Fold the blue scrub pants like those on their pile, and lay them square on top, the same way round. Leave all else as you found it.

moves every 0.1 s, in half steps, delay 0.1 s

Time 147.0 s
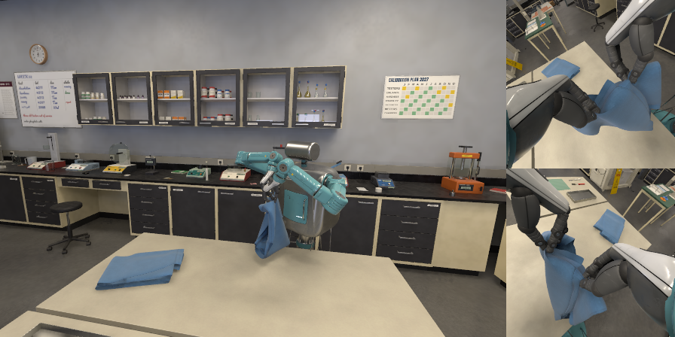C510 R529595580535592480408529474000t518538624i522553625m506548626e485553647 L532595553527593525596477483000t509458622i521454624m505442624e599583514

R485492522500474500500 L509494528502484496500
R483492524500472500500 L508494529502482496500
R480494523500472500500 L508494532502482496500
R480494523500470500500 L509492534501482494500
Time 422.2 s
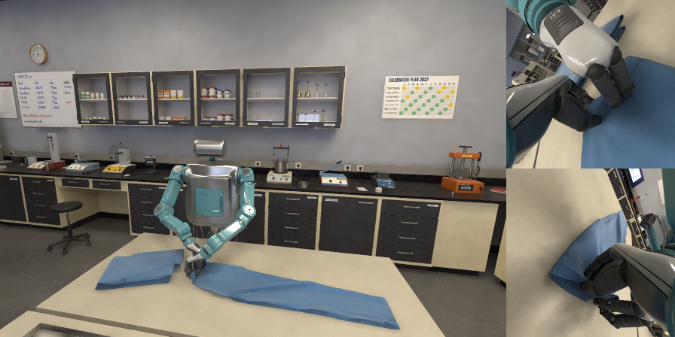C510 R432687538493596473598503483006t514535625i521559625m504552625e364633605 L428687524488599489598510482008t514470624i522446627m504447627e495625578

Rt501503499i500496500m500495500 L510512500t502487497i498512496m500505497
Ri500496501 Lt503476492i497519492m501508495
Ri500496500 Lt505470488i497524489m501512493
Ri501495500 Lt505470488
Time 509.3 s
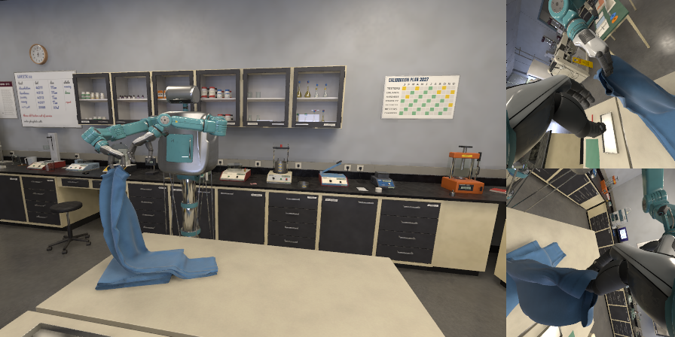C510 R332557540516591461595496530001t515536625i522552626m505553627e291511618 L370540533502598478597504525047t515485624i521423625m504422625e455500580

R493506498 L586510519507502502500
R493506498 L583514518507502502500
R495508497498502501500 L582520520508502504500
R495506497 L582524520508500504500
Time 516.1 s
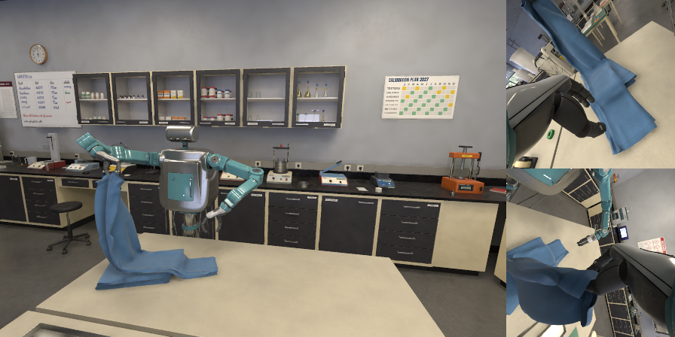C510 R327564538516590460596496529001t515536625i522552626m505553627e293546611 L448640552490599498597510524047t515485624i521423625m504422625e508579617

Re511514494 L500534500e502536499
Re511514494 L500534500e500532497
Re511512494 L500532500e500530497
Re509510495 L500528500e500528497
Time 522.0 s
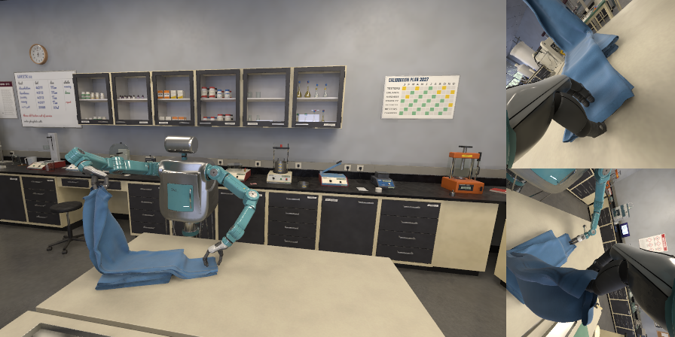C510 R313582534515590459596496527001t515536625i522552626m505553627e293561608 L449687551487599496595514528047t516485625i521423625m504423625e501613617

L493506498496502511500i500504500m500505500
R499500498 L493508501496502511500t499495500i500504500m500505500
L493508501497500512500i500504500m500505500
L493508501497500512500t500495500i500504500m500505500
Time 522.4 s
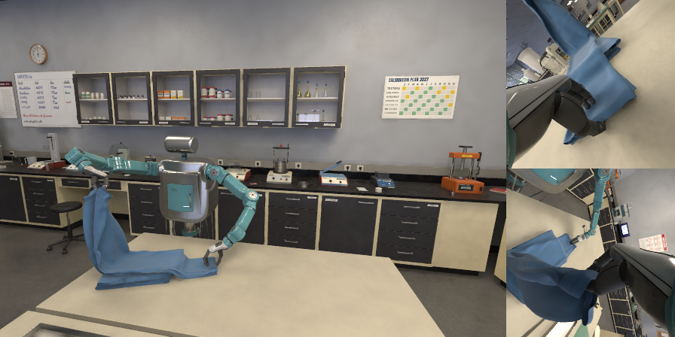C510 R313582534515590459596496527001t515536625i522552626m505553627e293561608 L448687550479598494594522527037t515481625i521429625m504430625e500615618

L493510501497500512500t500495500i500504500m500505500
L493510501497500512500t500495500i500504500m500505500
L493510501499500511500t500496500i500504500m500505500
L493510501497500510500t500496500i500504500m500505500
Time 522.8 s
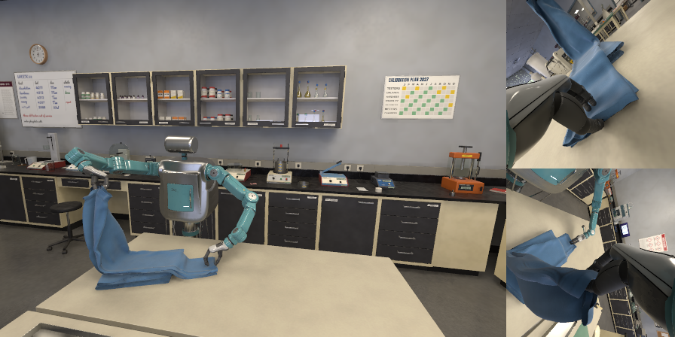C510 R313582534515590459596496527001t515536625i522552626m505553627e293561608 L447687550473596492592528527027t515476624i521433625m504435625e499617619

L491510502497500510500t500496500i500504500m500505500
L491510502497500510500t500497500i500504500m500505500
L490508500t500497501i500504500m500505500
L490508500t500498501i500504500m500506500
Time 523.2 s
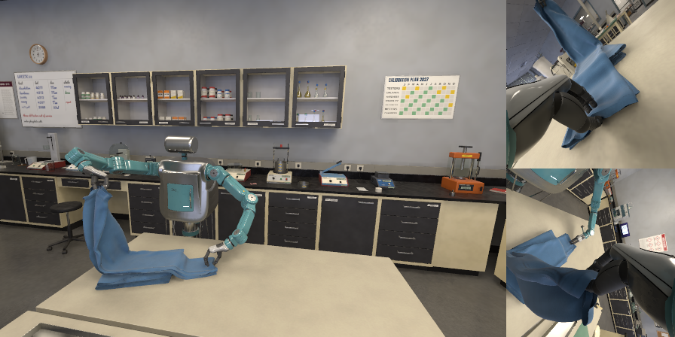C510 R313582534515590459596496527001t515536625i522552626m505553627e293561608 L446687550468594491590534526016t515470624i521438625m504441626e498620620

L492506499t500498501i500504500m500506500
L492506499t500496500i500505500m500506499
L490506500500502500500t500495500i500505500m500507499
Lt500494500i500505500m500507499
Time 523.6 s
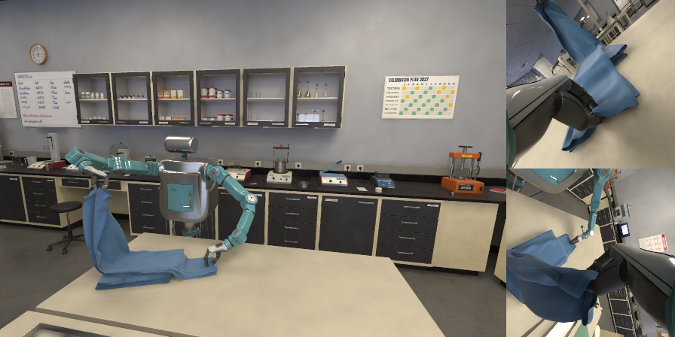C510 R313582534515590459596496527001t515536625i522552626m505553627e293561608 L444687550467594491590534526010t515469625i521442626m504445626e498620619

L496506501t500499500i500506500m501507499
Li500507499m501506499
Li500508499m500503499
Li500508498
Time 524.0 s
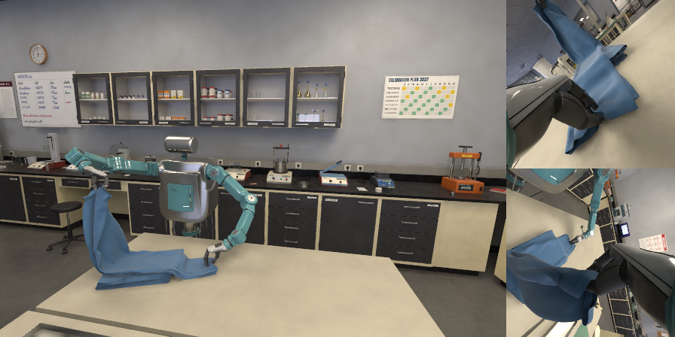C510 R313582534515590459596496527001t515536625i522552626m505553627e293561608 L444687549467594491590534526006t515469625i521447626m504450627e497620619

Lt501492498i500505498m500504498
Lt502481494i499511495m501508496
Lt503471489i498517492m501511494
Lt504468487i498519491m501512494
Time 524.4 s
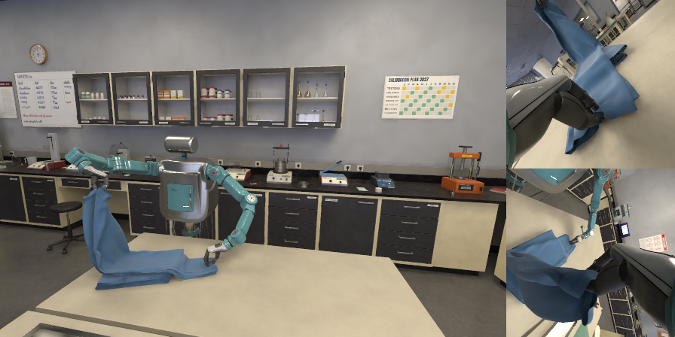C510 R313582534515590459596496527001t515536625i522552626m505553627e293561608 L444687549467594491590534526001t514466624i521450625m503450626e497620619

hold
hold
Li498519491m503511494
hold
Lt504471488
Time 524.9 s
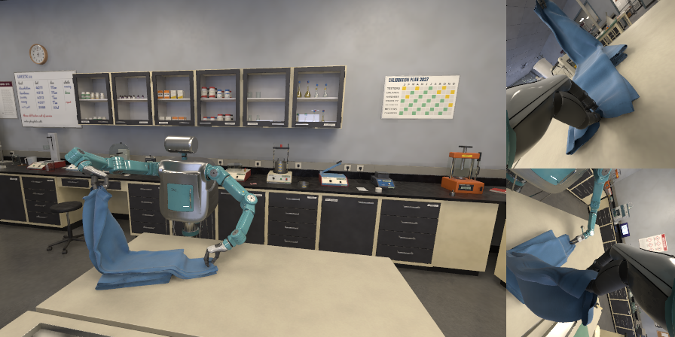C510 R313582534515590459596496527001t515536625i522552626m505553627e293561608 L444687549467594490590534526000t515464624i521450625m506451626e497620619

Lm499512493
hold
Lt503471487
hold
L498504504
L497496502
L496486501e510486497
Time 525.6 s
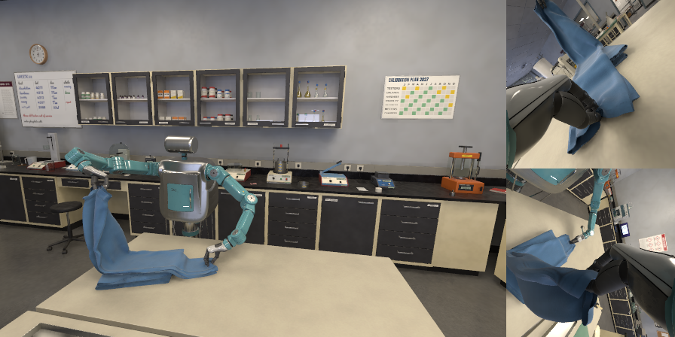C510 R313582534515590459596496527001t515536625i522552626m505553627e293561608 L443686550467594491590534526000t515464624i522450625m507451626e498620619

L494476499
L494470499
L494468499
L496468498
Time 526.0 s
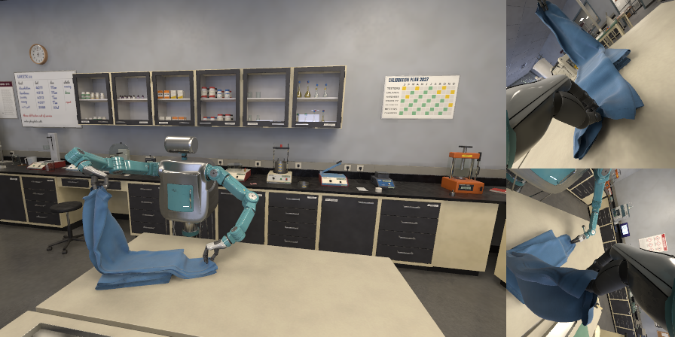C510 R313582534515590459596496527001t515536625i522552626m505553627e293561608 L442681549467594491591534526000t515464624i522450625m507451626e500616619

L496468498
L494470499
L496476501
L497482500
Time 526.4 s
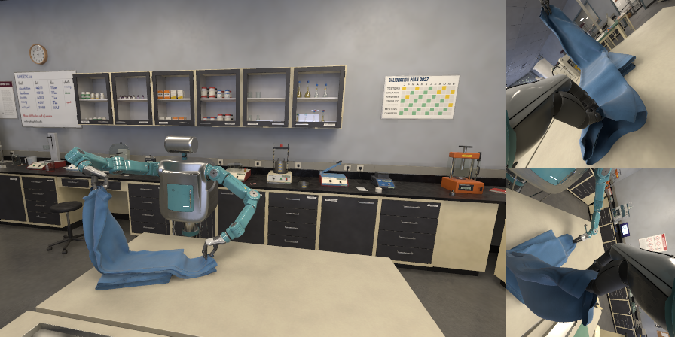C510 R313582534515590459596496527001t515536625i522552626m505553627e293561608 L441675549467594491591534526000t515464624i522450625m507451626e502613619

hold
hold
hold
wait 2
L497486500
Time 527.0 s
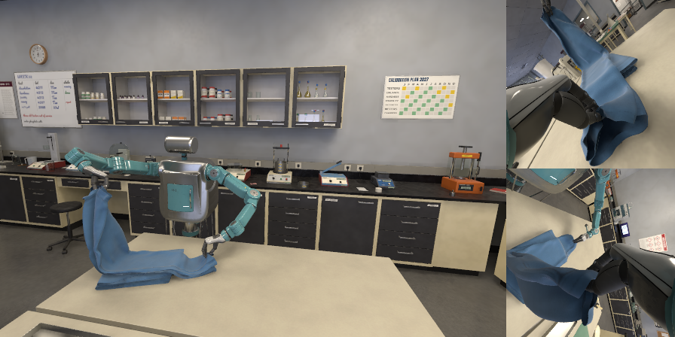C510 R313582534515590459596496527001t515536625i522552626m505553627e293561608 L441674549467594491590534526000t515464624i522450625m507451626e503612619

L493472498
L490464497500500497500
L488462497
L485458497502500499500
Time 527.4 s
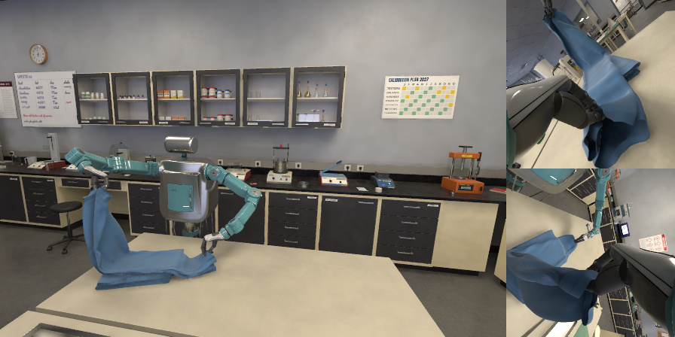C510 R313582534515590459596496527001t515536625i522552626m505553627e293561608 L440668549468594491591533526000t515464624i522450625m507451626e504609618

L485458497502500499500
L482456496500500497500
L476454496500502497500
L475454494e500480484
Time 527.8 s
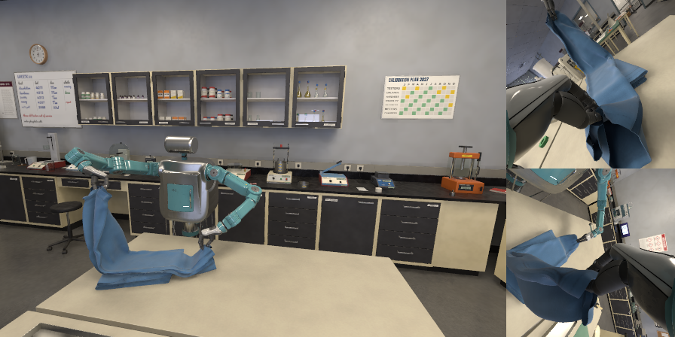C510 R313582534515590459596496527001t515536625i522552626m505553627e293561608 L436659548470595491591531526000t515464624i522450625m507451626e505605616

L472454494500500497500
L468454492502500496500
L464454493501502494500
L457452491499502493500
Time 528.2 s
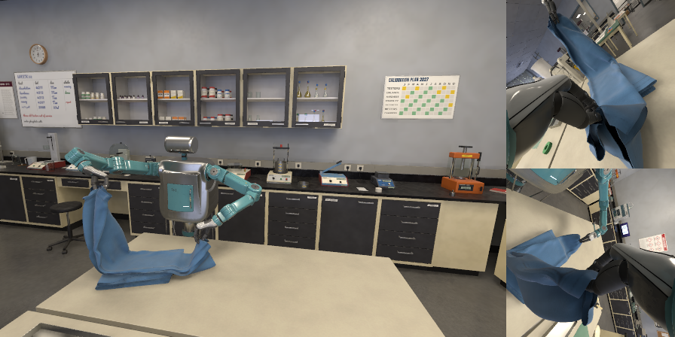C510 R313582534515590459596496527001t515536625i522552626m505553627e293561608 L430649546472596493592529525000t515464624i522450625m507451626e504602612

L453454489499502493500
L447456488499502493500
L444460488499502493500
L440466486501502492500
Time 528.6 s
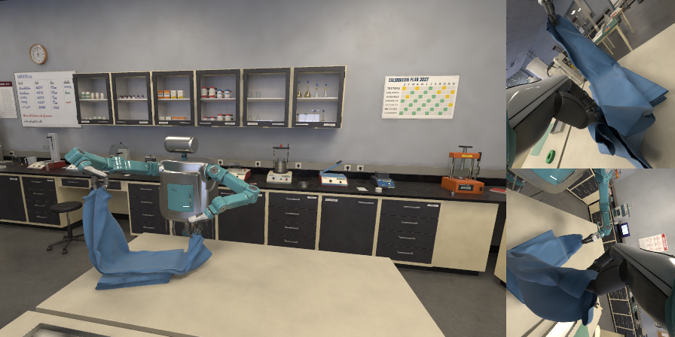C510 R313582534515590459596496527001t515536625i522552626m505553627e293561608 L420640544478597492594523524000t515464624i522450625m507451626e498604604

L439474487501500492500
L436482487498500491500
L436486487498500491500
L433490486500500490500i497519491
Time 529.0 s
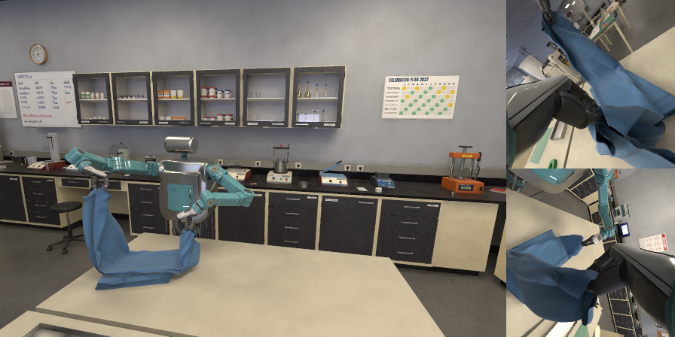C510 R313582534515590459596496527001t515536625i522552626m505553627e293561608 L407635541484598492596517523000t515464624i522450625m507451626e488606594

L433492486500500490500
L433494486498500491500
L436498487498498491500
L436506487497500492500
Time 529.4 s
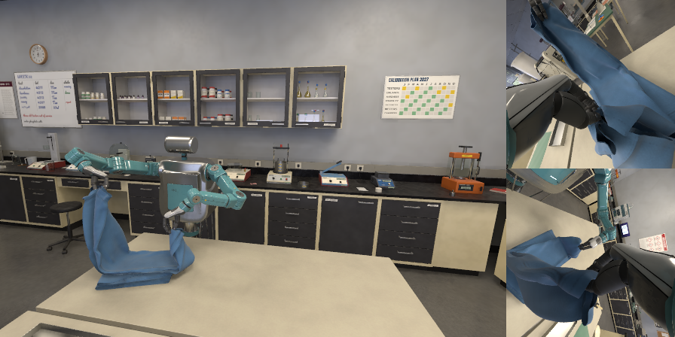C510 R313582534515590459596496527001t515536625i522552626m505553627e293561608 L393634538491599492597510523000t515464624i522451625m507451626e475607585

L438514486498500494500
L439522487498500494500
L442526487498500494500
L444526488496500495500
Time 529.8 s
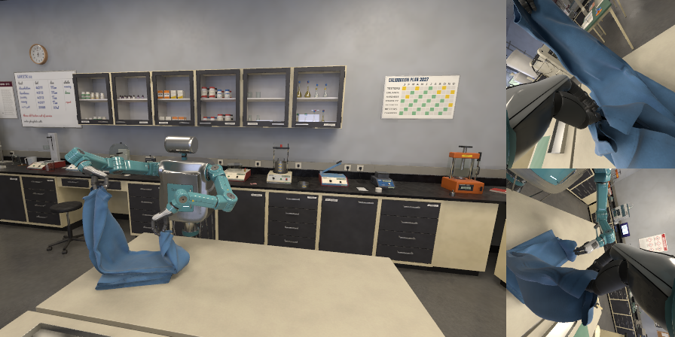C510 R313582534515590459596496527001t515536625i522552626m505553627e293561608 L380638535496600491597505523000t515464624i522451625m507451626e463608580

L449526490496500495500
L454526490
L458526492498500497500
L461526493
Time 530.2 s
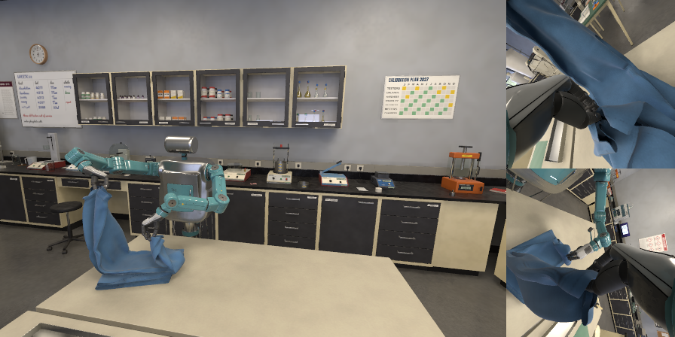C510 R313582534515590459596496527001t515536625i522552626m505553627e293561608 L370643533499599490597503523000t515464624i522451625m507451626e452609579

L464528493499500498500
L468528492499498498500
L469528494
L472526494499500498500
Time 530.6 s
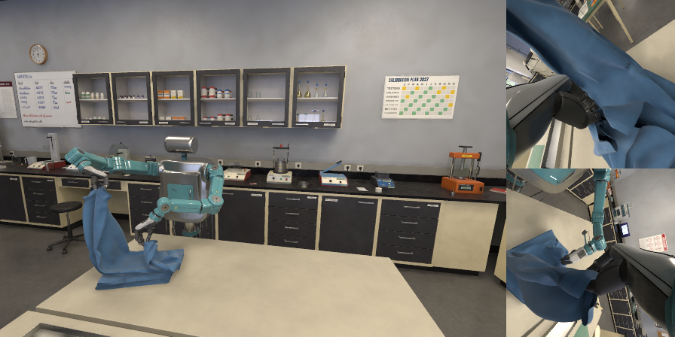C510 R313582534515590459596496527001t515536625i522552626m505553627e293561608 L363649531501599489597501524000t515464624i522451625m507451626e445611578

L476526496
L479524496499500498500
L483520498499500498500
L490512497
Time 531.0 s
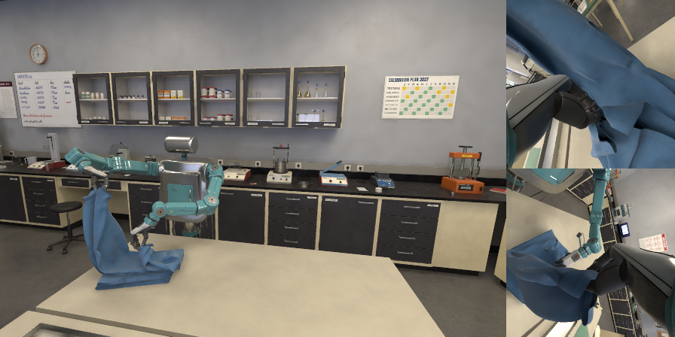C510 R313582534515590459596496527001t515536625i522552626m505553627e293561608 L358655530502599489597500524000t515464624i522451625m507451626e439612579

hold
hold
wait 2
L498502501
L494510499
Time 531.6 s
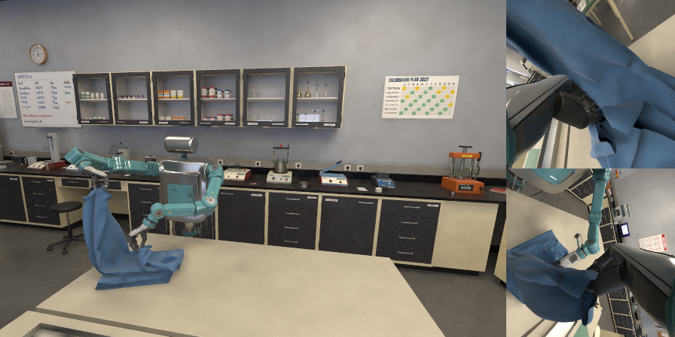C510 R313582534515590459596496527001t515536625i522552626m505553627e293561608 L357656530503599488597500523000t515464624i522451625m507451626e439612579

L488518497
L485526497500500503500
L482530496
L483532495500500503500
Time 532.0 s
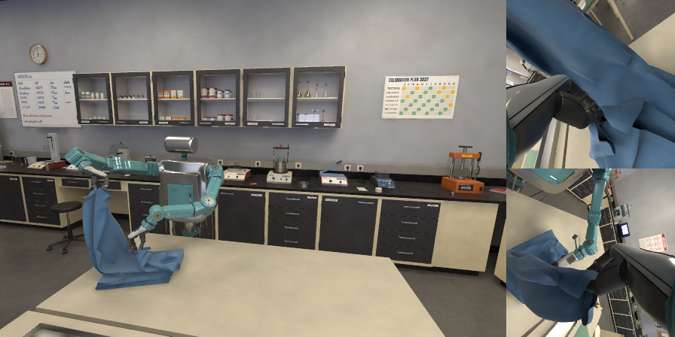C510 R313582534515590459596496527001t515536625i522552626m505553627e293561608 L355660530502599489597501524000t515464624i522451625m507451626e435614580

L485530497498500504500
L488530497498500504500
L492528499498500504500
L492524499498500504500e495506504
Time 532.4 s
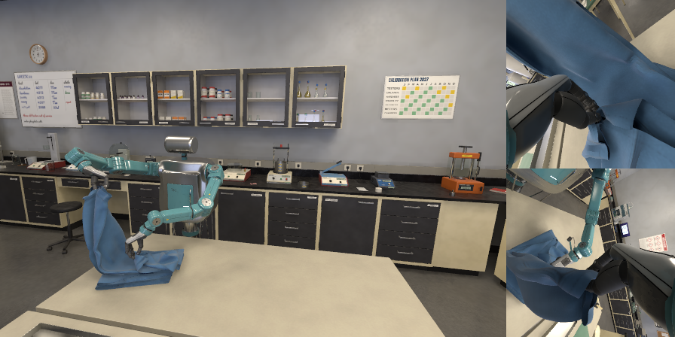C510 R313582534515590459596496527001t515536625i522552626m505553627e293561608 L352666529500599488597503523000t515464624i522451625m507451626e433615581

L496522498497500505500e500504503
L496516498499500506500e501506504
L500514500499500506500e501510504
L498508501500500503500
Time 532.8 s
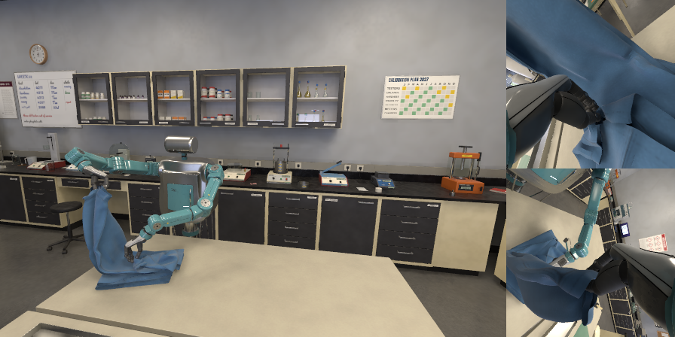C510 R313582534515590459596496527001t515536625i522552626m505553627e293561608 L350671529496599487597507523000t515464624i522451625m507451626e432617582

L500502500
hold
hold
Lt503474489i497515492m498510494
Lt501489495i499501498m498498497
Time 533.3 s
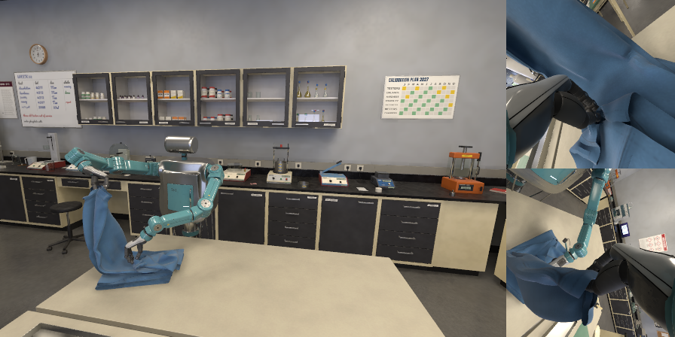C510 R313582534515590459596496527001t515536625i522552626m505553627e293561608 L350671529495599487597508523000t515464624i522451625m507451626e432617582

Lt500506499i500485500m497485499
Lt499513500i499483500m498484500
Lt499516501i499480500m499485500
Lt500511501i499489500m500489500
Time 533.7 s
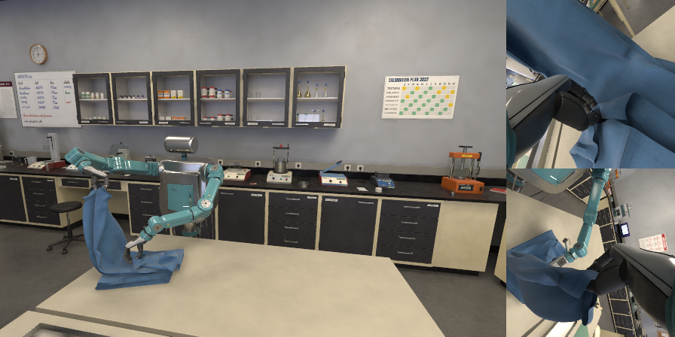C510 R313582534515590459596496527001t515536625i522552626m505553627e293561608 L350671529495599487597508523012t516467623i522440625m504440625e432617582

Lt500504501m500494500
Li499500500
L497500500t500499500i500501500
L492500499
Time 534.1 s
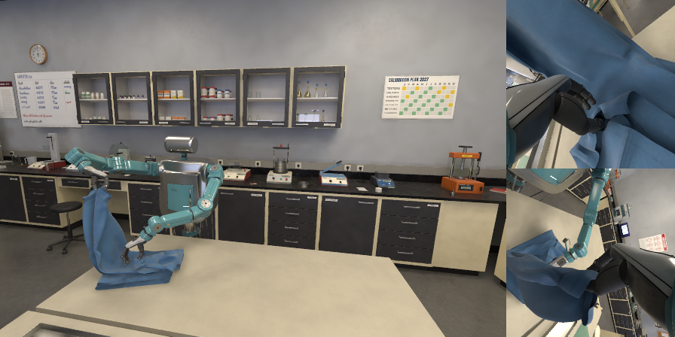C510 R313582534515590459596496527001t515536625i522552626m505553627e293561608 L350671529495599487597508523032t515477624i521429625m504430625e432617582

L485500497498500501500
L483500495500500503500
L483500495500500503500
L483500495500500503500
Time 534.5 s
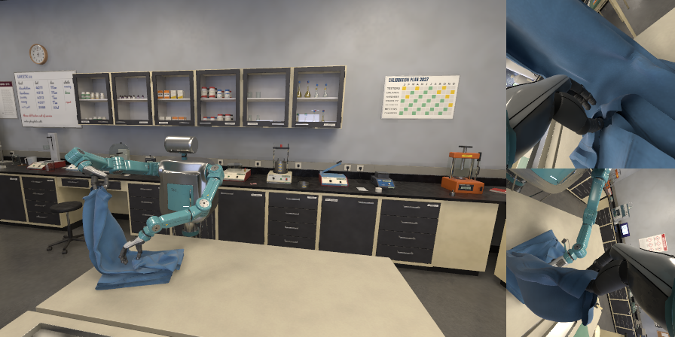C510 R313582534515590459596496527001t515536625i522552626m505553627e293561608 L347671528494599487597509523031t515476624i521430625m504430625e428617583

L483498498
L485498497500500503500
L485498497498500504500
L488498497498500504500
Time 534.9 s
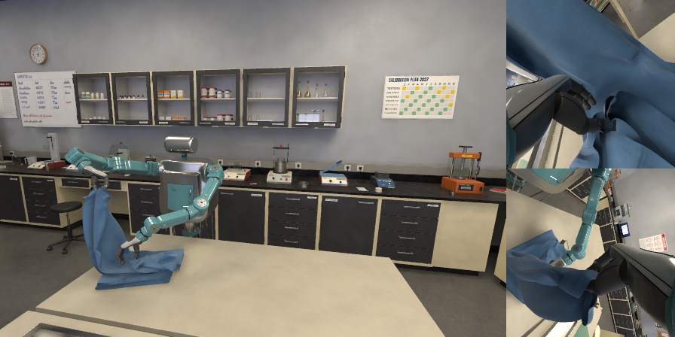C510 R313582534515590459596496527001t515536625i522552626m505553627e293561608 L344671527492599487597511523031t515476624i521430625m504430625e425616583

L490498497
L493496498500500503500
L496494498498500504500
L500492500
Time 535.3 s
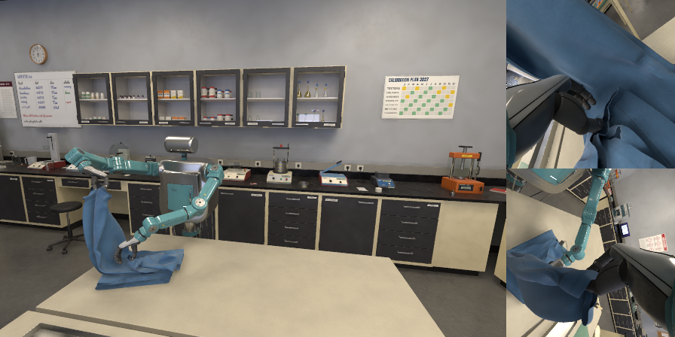C510 R313582534515590459596496527001t515536625i522552626m505553627e293561608 L342670527490598486596513523031t515476624i521430625m504430625e424616583

L503480500
L504462502
L507448502
L511442501
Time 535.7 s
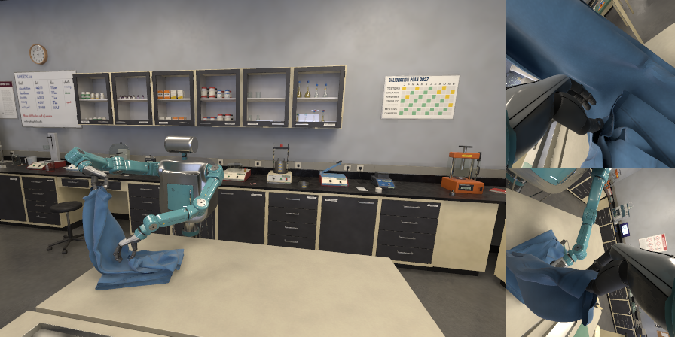C510 R313582534515590459596496527001t515536625i522552626m505553627e293561608 L342666527489598485596514523031t515476624i521430625m504430625e426615582

L520444502503500500500
L531446504504500499500
L545450505506500498500
L557452508508502497500
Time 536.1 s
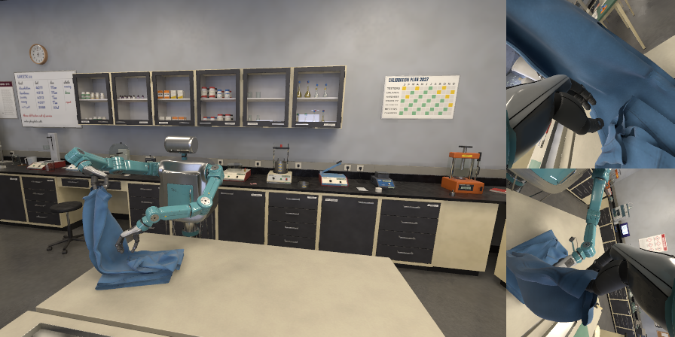C510 R313582534515590459596496527001t515536625i522552626m505553627e293561608 L347653527489598486596514524031t515476624i521430625m504430625e435612579

L566454509508502497500
L569456510506500498500
L569462510506500498500e563484496
L565466508506500498500
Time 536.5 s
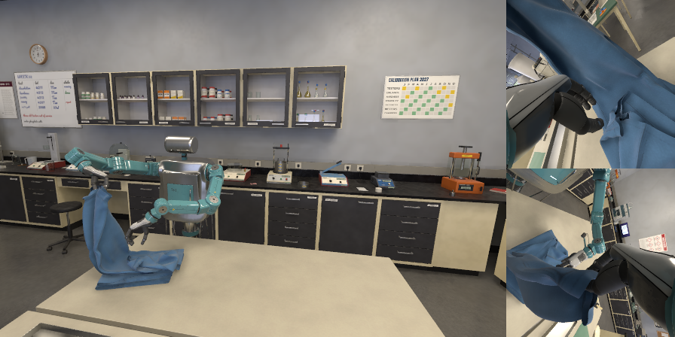C510 R313582534515590459596496527001t515536625i522552626m505553627e293561608 L361644529491599491596511524031t515476624i521430625m504430625e448609578

L548474506
L522486503
hold
hold
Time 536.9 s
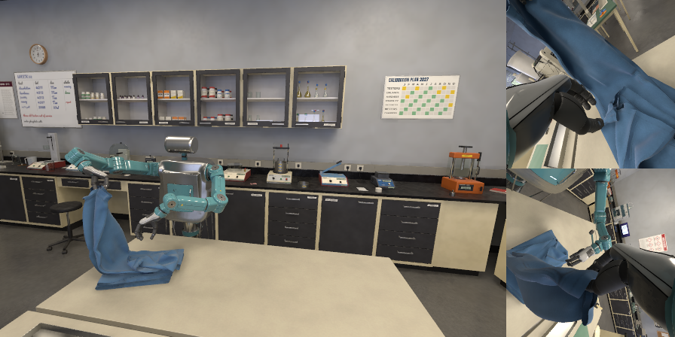C510 R313582534515590459596496527001t515536625i522552626m505553627e293561608 L369639530492599492597510524031t515476624i521430625m504430625e454608578

hold
L504512499499494506500t500498500i500502500m500502500
L506522498497488510500t500496500i500504500m500504500
L508528497496486514500m500505500
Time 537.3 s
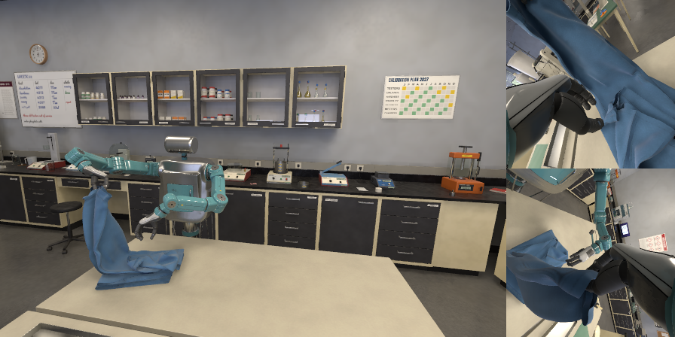C510 R313582534515590459596496527001t515536625i522552626m505553627e293561608 L369641530490599492596512527029t515475624i521431625m504431625e456610579

L508528497496484514500t500496500i500504500m500505500
L506530498496484514500t500497500i500504500m500505500
L505528496497484512500t500497500i500504500m500505500
L505530496497484512500t500497500i500504500m500505500
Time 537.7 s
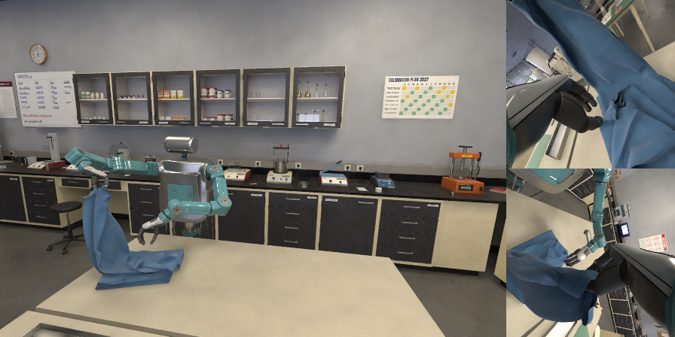C510 R313582534515590459596496527001t515536625i522552626m505553627e293561608 L370647529481597488590522537019t516471624i521436625m504437625e460616584

L503530498496484514500t500497500i500504500m500505500
L503530498494486512500t500496500i500504500m500505500
L503530498494486512500i500504500m500505500
L502530496496484514500t499496500i500505500m500505500
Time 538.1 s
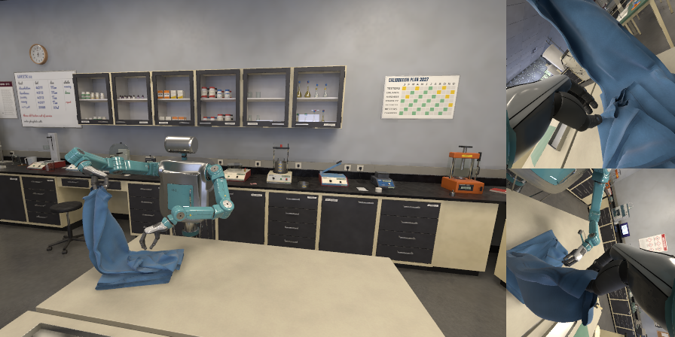C510 R313582534515590459596496527001t515536625i522552626m505553627e293561608 L371652528475595483584530545012t516468624i521440625m504442625e462621588

L500530497496484514500t499496500i500505500m500505500
L500532497496486511500t500496500i500505500m500504500
L500534497496488511500t500496500i500505500m500503500
L499536496496490508500t500496500i500504500
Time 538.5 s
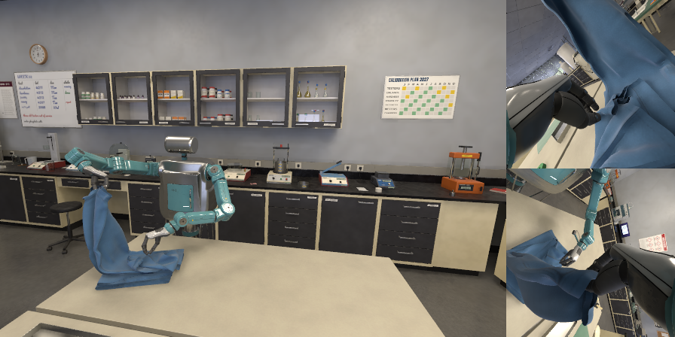C510 R313582534515590459596496527001t515536625i522552626m505553627e293561608 L371659527468592477575540553001t515463624i521446625m504449625e462629594

L498538497495490507500t500496500
L496540498494492505500t500496500
L495538497494492505500t500496499i499504499m500501500
L495532494495492507500t501488495i499510496m500504498
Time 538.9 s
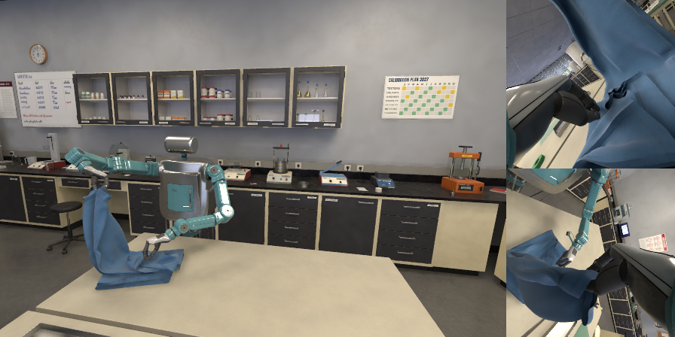C510 R313582534515590459596496527001t515536625i522552626m505553627e293561608 L370666527465589472570545556000t515460625i521448626m504450625e460633598

L492526496495492507500t501486495
L491516495495494504500t501494498i500505498m500502499
L488508491497498502500t501493498i499506498m500503499
L489504489497500502500t503484493i498513494m501506497
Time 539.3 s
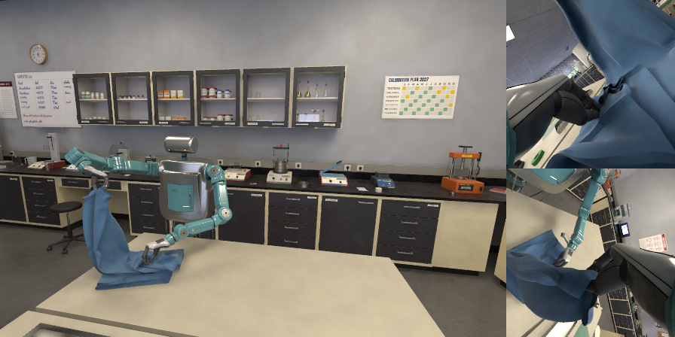C510 R313582534515590459596496527001t515536625i522552626m505553627e293561608 L368671525463587467565549558000t514458624i522450625m504451625e457637602

L484504487497500502500t504474487i497520490m501510495
L482502486
L480502485500500503500i497518491
L479502486498500504500
